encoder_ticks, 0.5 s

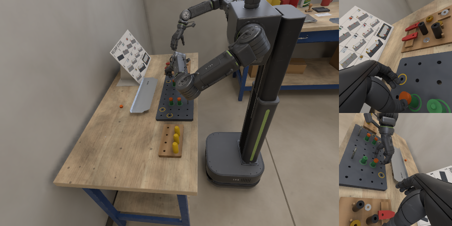R joints 31 90 -42 113 110 -50 -42, 421 -345 1036, 0 0 -100, 58 82 0, 81, tips 13 -10 103, 18 89 104, 3 90 105, -11 90 102, -24 88 86. L joints 57 14 -83 98 35 -63 41, 455 -110 927, -1 -1 -100, -70 71 0, 30, tips 13 -18 104, 20 -61 105, 6 -60 105, -9 -33 55, -18 -34 49. Torso joints 808. Base. Camera 284 941 1593, 16 -72 -68, -99 -11 -11
2405,3075,1572,3335,3304,1478,1567,81,13,-10,103,18,89,104,3,90,105,-11,90,102,-24,88,86,2694,2204,1106,3165,2445,1328,2519,30,13,-18,104,20,-61,105,6,-60,105,-9,-33,55,-18,-34,49,808,0,0,2048

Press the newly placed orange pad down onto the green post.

2406,3069,1573,3329,3302,1473,1567,81,13,-10,103,18,89,104,3,90,105,-11,90,102,-24,88,86,2689,2170,1102,3092,2444,1359,2496,30,13,-18,104,20,-61,105,6,-60,105,-9,-33,55,-18,-33,50,808,0,0,2048
